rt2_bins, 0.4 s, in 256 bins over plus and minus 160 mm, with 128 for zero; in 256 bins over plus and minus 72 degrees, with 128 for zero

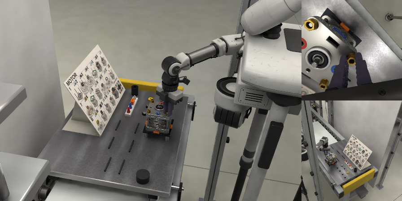R 494 -119 157, 0 0 -100, -88 48 0, 14. Base. Camera 281 991 965, 21 -80 -56, -96 -28 3

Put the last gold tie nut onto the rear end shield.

0 128 128 128 128 128 128 196 128 128 128
